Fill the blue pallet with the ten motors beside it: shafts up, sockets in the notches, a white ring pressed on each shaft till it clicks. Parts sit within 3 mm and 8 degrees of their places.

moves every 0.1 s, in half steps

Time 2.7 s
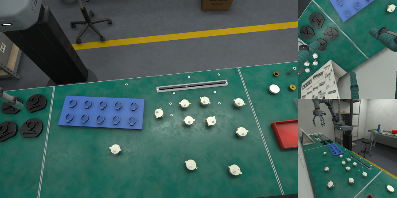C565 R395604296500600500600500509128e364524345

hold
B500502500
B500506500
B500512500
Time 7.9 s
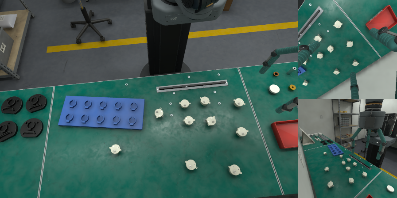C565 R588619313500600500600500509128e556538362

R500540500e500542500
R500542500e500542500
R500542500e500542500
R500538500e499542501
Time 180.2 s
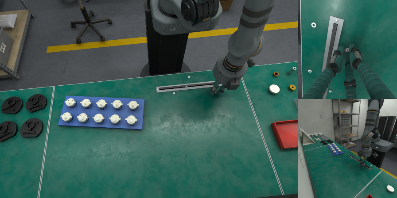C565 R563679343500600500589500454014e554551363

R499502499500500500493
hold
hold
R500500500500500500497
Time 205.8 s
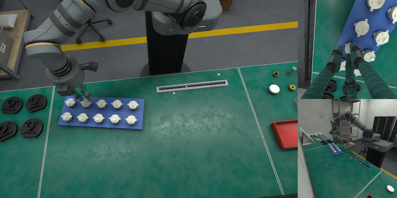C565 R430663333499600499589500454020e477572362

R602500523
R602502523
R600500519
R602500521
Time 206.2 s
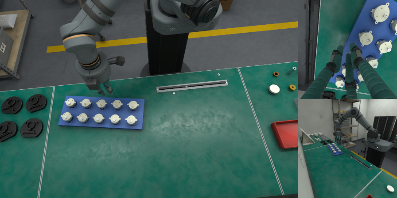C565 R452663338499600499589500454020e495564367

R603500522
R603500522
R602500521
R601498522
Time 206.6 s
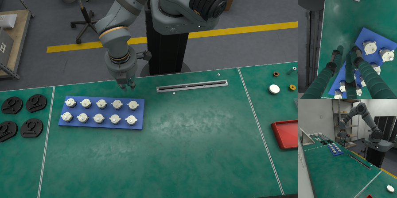C565 R474663343499600499589501454020e511557373

R601498522
R599500524
R599502524
R599504524
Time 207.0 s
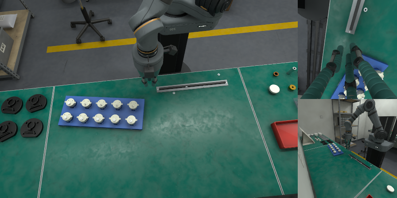C565 R495663348499600500589500454020e526552379

R601506522e562490533
R602504523
R602502526
R601500528
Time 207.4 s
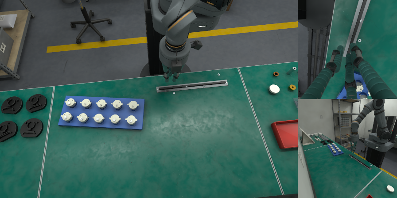C565 R517664353499600500589501454020e539549387

R601500525
R599498521
R598498522
R598498522
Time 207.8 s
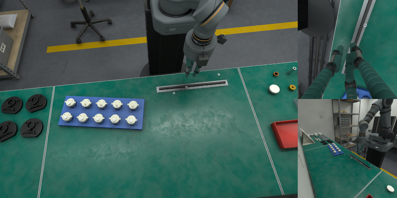C565 R538664358499600500589501454020e551547395

R601500522
R601502522
R601502522
R596506521
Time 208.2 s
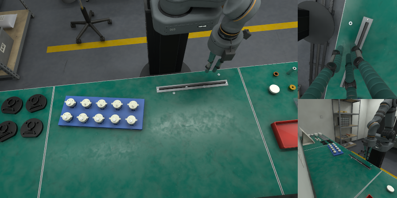C565 R560664363499600500589501454020e560546402

R583522517
R564540512
R536552505e518526471
R513556501
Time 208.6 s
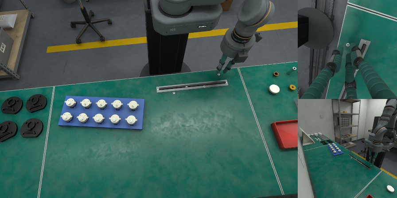C565 R571671366499600500589501454020e566549399

R501544499
R500526497
R500512500
hold
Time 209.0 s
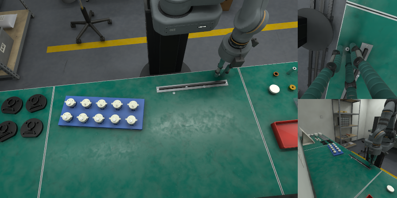C565 R571678366500600500589500454020e567553394

hold
hold
R500504500500498500495
R500508500
R500510500500500500500
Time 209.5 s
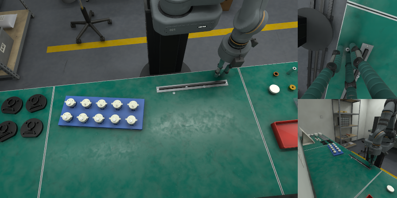C565 R571679366500600500589500455017e567553394

R500506500
R500504500
hold
R500504500500500500492
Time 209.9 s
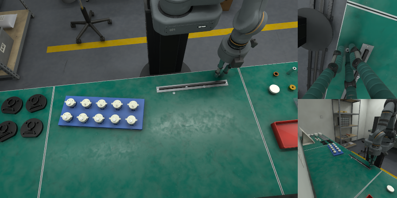C565 R571679366500600500589500455015e567554393

hold
hold
hold
hold
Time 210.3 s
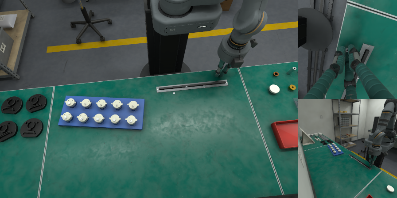C565 R571679366500600500589500455009e567554393

R501502499500500500497
hold
hold
R500494500
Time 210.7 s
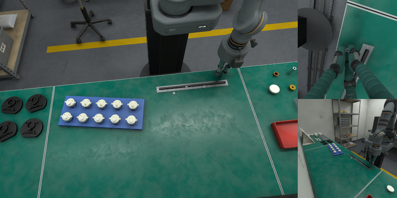C565 R571679366500600500589500455009e567554393

R500484500
R501464501
R499448499
R484436494
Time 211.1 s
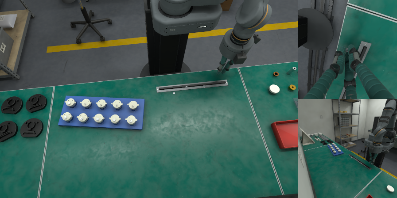C565 R571672366500600500589500455009e566550399

R462436488
R434454481
R412478476
R402492472
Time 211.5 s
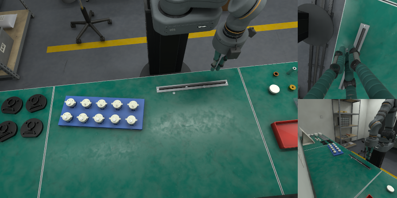C565 R559663362500600500589499455009e560546403

R402496472
R402498472
R401500474
R402500475
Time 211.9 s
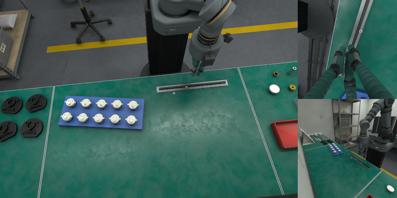C565 R538662356501600500589499455009e551546395

R404500476
R404500476e453514469
R405498475
R404498476
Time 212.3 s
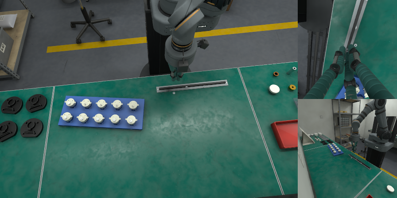C565 R517662351501600500589499455009e541549387

R401500474
R399502472
R402502475
R404502476
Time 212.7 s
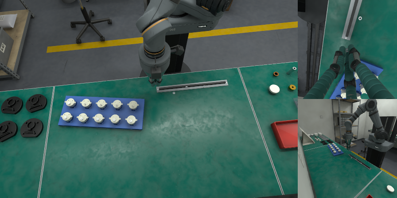C565 R496662345501600501589500455009e528552379

R404502476
R401500476
R399498475
R399496475
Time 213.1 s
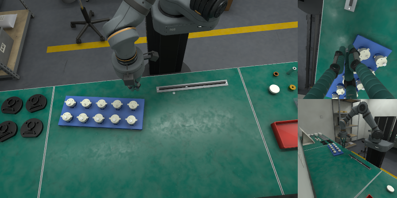C565 R475662340500600501589500455009e513557371

R399498475
R402500475
R402504475
R402504475e426540475
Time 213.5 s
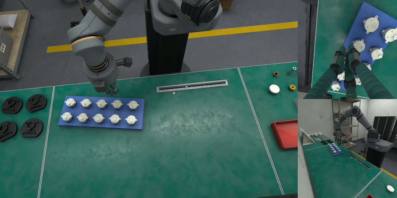C565 R456662335501600501589500455009e497563365

R404502476
R406502476
R409504476
R422510479
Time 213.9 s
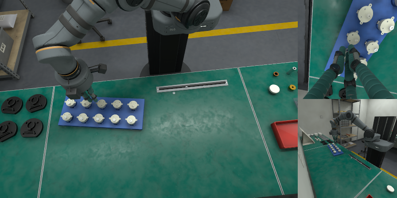C565 R433662329501600501589500455009e480571360

R442514484
R468516491
R488514495
R499508499
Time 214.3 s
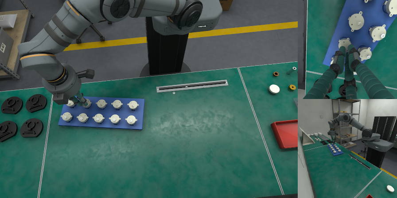C565 R425665327501600501589500455009e472576358

hold
hold
hold
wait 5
R503502500
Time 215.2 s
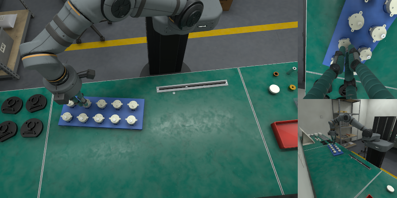C565 R425666327500600500589500455009e473576358

R504502501
R503502500
R501504499
R501506499
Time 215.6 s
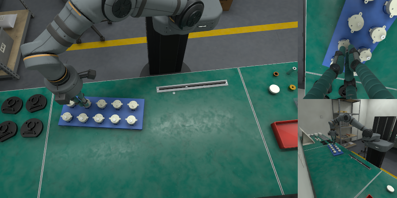C565 R426666327500600500589500455009e473576358

hold
R501502501
hold
hold
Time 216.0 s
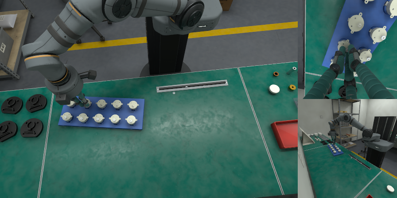C565 R426667327500600500589500455009e474576358

hold
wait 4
R500504500
R501506501
R501508501
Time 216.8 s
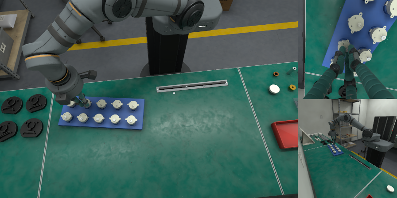C565 R426667327500600500589500455009e474576358

R501510501
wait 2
R501506501
R501500501
R501498501
R501496501
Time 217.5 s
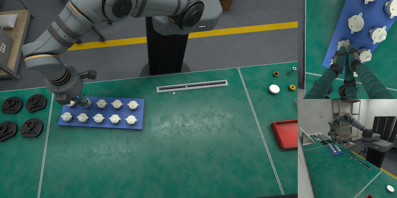C565 R426667327500600500589500455009e474576358

R501496499
hold
hold
hold
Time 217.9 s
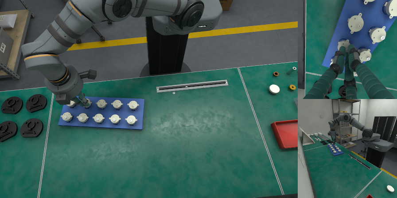C565 R426666327500600500589500455009e474576358

hold
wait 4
R499502501
R499504501
hold
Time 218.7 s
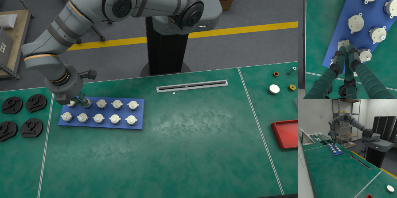C565 R426667327500600500589500455009e474576358

hold
hold
R500500500500500500511
hold
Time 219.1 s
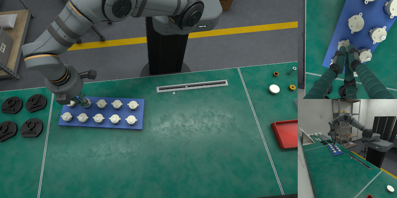C565 R426667327500600500589500455011e474576358

hold
hold
hold
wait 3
R500494500
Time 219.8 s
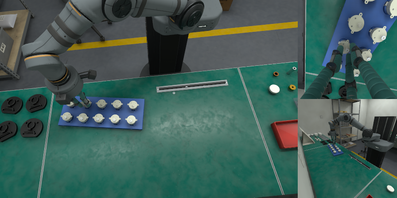C565 R426667327500600500589500455020e473576358

R503488500
R511482502
R526480504
R546484508
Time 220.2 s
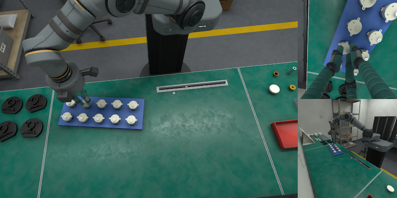C565 R428663328500600500589500455020e476573359

R563494510
R574498512500494500500
R580500512501488499500
R584500510501480499500e567478514
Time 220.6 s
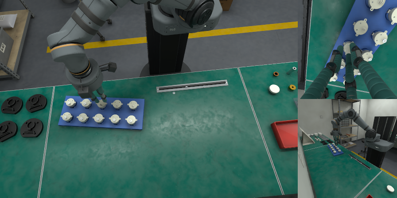C565 R444663330500600499591500458020e489567362

R587500510503476500500
R589500511503472500500
R586502512501470499500
R583502512501466499500
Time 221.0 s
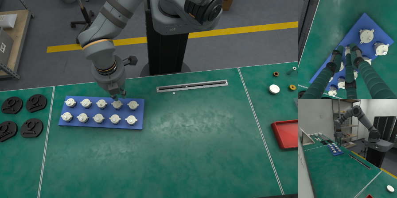C565 R464663333500600500598500481020e503562365

R584502510501466499500
R586502512501464499500
R584500513501464499500
R584500513500464500500
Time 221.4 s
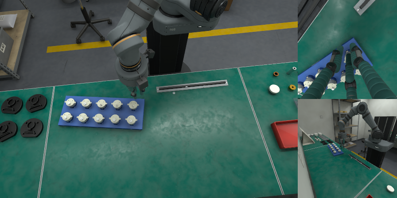C565 R482663336500600500600500507020e516557370

R586500512500464500500
R586502512501464499500
R583504512503466500500
R583504512501466499500
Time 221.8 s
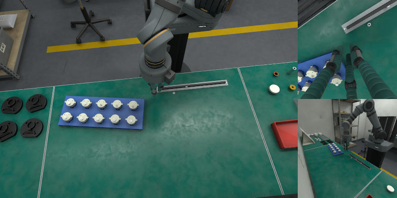C565 R501664338499600500594501533020e528553374

R586504512501468499500
R584506513501472499500
R577512512500474500500
R553534509500478500500
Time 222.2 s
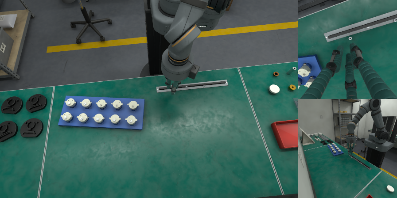C565 R517666341499600500585501552020e538551378

R524554506501482499500e502524483
R506556500
R500542497
R499528499
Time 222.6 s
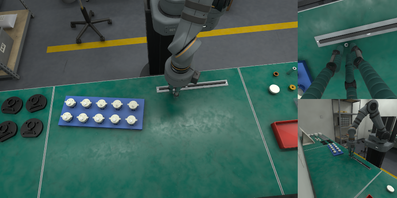C565 R519677341500600500582500557020e537556374

R499516501
hold
R500502500
hold
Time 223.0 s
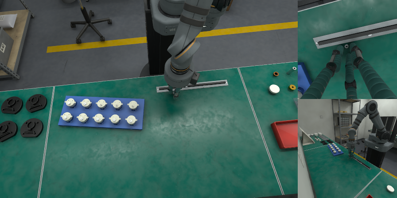C565 R519678341500600500582500557020e536557373

hold
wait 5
R500502500
R499506501
R500508503
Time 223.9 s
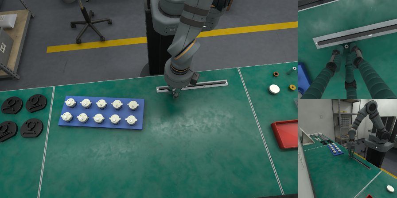C565 R519678341500600500582500557020e536558372

hold
R500502500
R500502500
R500502500500500500490
hold
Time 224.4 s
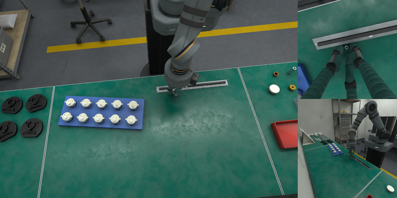C565 R519679341500600500582500557020e536558372

hold
hold
R500500500500500500497
hold
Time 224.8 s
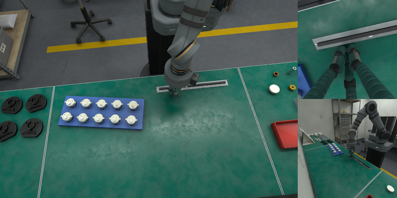C565 R519679341500600500582500557010e535558372

hold
R500500500500500500495
R500500500500500500514
hold
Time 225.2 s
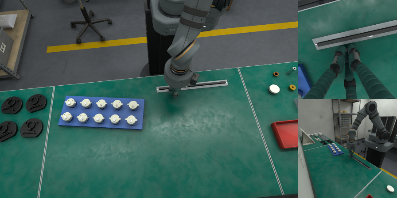C565 R519679342500600500582500557011e535558372

R500500500500500500497
R499502499500498500493
hold
R500500500500500500500
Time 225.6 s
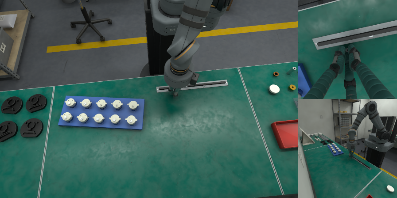C565 R519679341500600500582500558010e535558372

hold
hold
hold
R500500500500500500497
hold
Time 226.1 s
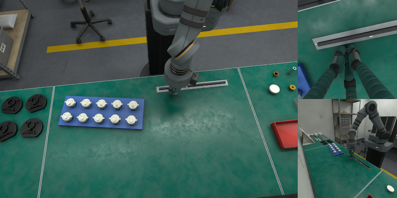C565 R519679341500600500582500557010e535558372

R500500500500500500497
R500500500500500500497
hold
hold
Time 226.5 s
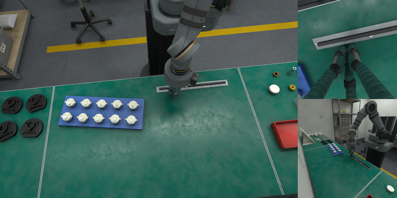C565 R519679341500600500582500557009e535558372

hold
hold
R500492500
R500480500
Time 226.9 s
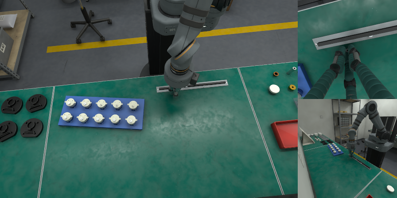C565 R519679341500600500582500557009e536558372

R500462500
R497446500
R479436497
R453438493
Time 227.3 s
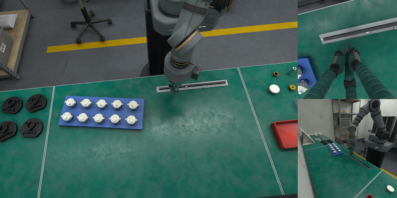C565 R517668341500600500582501557009e538552378

R427460486
R408486483
R401498479
R399500478
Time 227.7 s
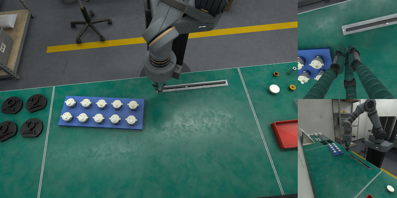C565 R500663338500600500582500557009e528553374

R398498479
R395498480
R395500480
R395500480e432530474
